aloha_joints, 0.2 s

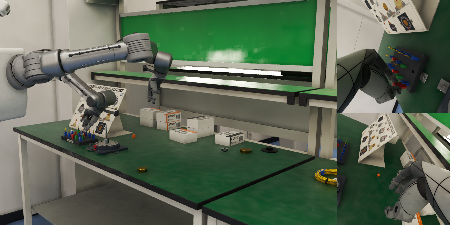R joints 79 85 -80 98 117 -46 -19, 661 -396 242, -5 8 -100, 75 66 2, 40, tips 14 23 134, 26 79 135, 7 79 135, -11 43 71. L joints 95 -2 -102 78 94 -111 137, 527 -71 82, -33 38 -86, -64 -76 -9, 0, tips 17 -39 134, 18 -60 135, 7 -48 68, -11 -47 60. Torso joints 675. Base. Camera -944 -1372 515, 86 47 -18, 48 -88 0
[1.663, -0.029, -1.780, 1.353, 1.632, -1.940, 2.393, 0.00, 0.017, -0.039, 0.134, 0.018, -0.060, 0.135, 0.007, -0.048, 0.068, -0.011, -0.047, 0.060, 1.383, 1.476, -1.399, 1.703, 2.049, -0.807, -0.327, 0.38, 0.014, 0.023, 0.134, 0.026, 0.079, 0.135, 0.007, 0.079, 0.135, -0.011, 0.043, 0.071, 0.675, 0.000, 0.000, 0.000]

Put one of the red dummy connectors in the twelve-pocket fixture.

[1.690, -0.045, -1.780, 1.455, 1.567, -1.925, 2.357, 0.00, 0.024, -0.079, 0.112, 0.025, -0.023, 0.112, 0.007, -0.048, 0.068, -0.011, -0.046, 0.060, 1.384, 1.476, -1.399, 1.703, 2.049, -0.807, -0.326, 0.39, 0.014, 0.022, 0.133, 0.026, 0.079, 0.135, 0.007, 0.078, 0.135, -0.011, 0.043, 0.071, 0.675, 0.000, 0.000, 0.000]
